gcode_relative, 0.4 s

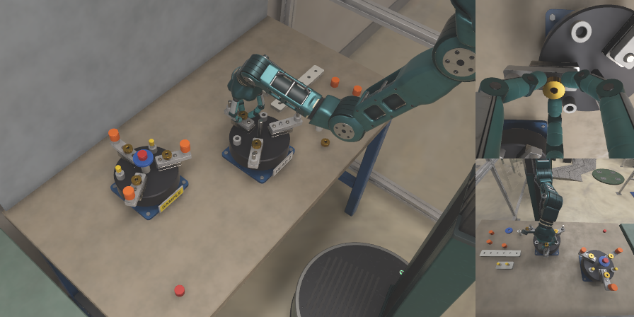R 563 -60 139, 0 0 -100, -77 64 0, 26, tips 0 -20 152, 16 9 153, -22 13 153. Camera 120 824 1221, 28 -53 -80, -88 -48 1

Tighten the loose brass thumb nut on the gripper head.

G91 G1 X-0.4 Y0.2 Z-0.6 A0.3 B0.0 C-31.8 S7.0
M100 (thumb) 0.0 10.3 -5.2
M100 (index) -13.3 -8.5 -8.6
M100 (middle) 14.1 -7.8 -8.0
